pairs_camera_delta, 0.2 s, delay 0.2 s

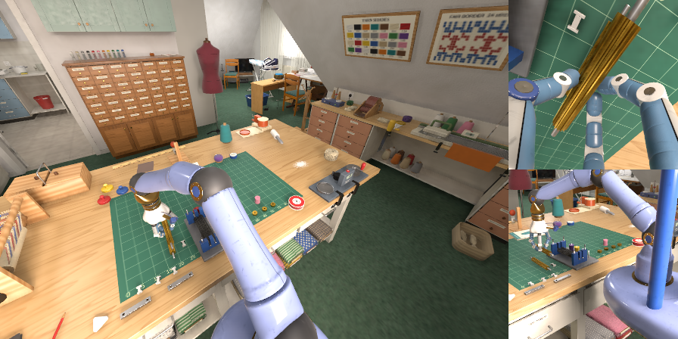R -367 249 763, 0 81 59, -84 32 -43, 17, tips 0 -24 147, 9 7 144, -10 7 143. Camera 749, 0 -80 -60

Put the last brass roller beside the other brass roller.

position x=-47 y=+42 z=+9 rotation rx=+0.3 ry=+0.5 rz=+0.5 grip=-15 thumb thumb_x=+0 thumb_y=+21 thumb_z=-10 index index_x=+2 index_y=-13 index_z=-3 middle middle_x=-1 middle_y=-12 middle_z=-3
